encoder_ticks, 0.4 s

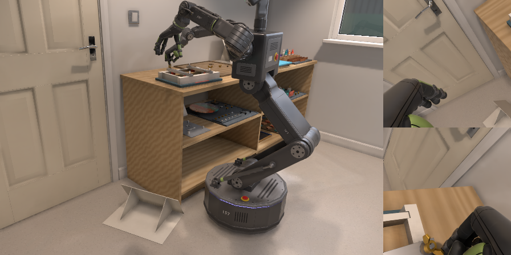R joints 104 16 -106 78 83 -50 40, 593 18 914, 0 1 -100, 87 49 0, 0, tips 21 44 80, 16 53 126, 6 44 75, -10 40 66, -22 38 60. L joints 67 121 -38 126 110 -72 15, 284 431 1057, 0 0 -100, -100 0 0, 96, tips 15 12 123, 21 -106 124, 4 -106 125, -13 -107 122, -28 -104 102. Torso joints 324. Base. Camera -586 1580 1254, 50 -78 -37, -83 -55 3
3229,2231,840,2937,2994,1482,2500,0,21,44,80,16,53,126,6,44,75,-10,40,66,-22,38,60,2807,3423,1615,3479,3295,1232,2216,96,15,12,123,21,-106,124,4,-106,125,-13,-107,122,-28,-104,102,324,0,0,2048

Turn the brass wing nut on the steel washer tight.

3252,2230,823,3006,2964,1478,2581,0,21,44,80,16,50,125,6,43,75,-10,40,66,-22,38,61,2809,3423,1612,3477,3295,1233,2213,96,15,12,123,21,-106,124,4,-106,125,-13,-107,122,-28,-104,102,324,0,0,2048
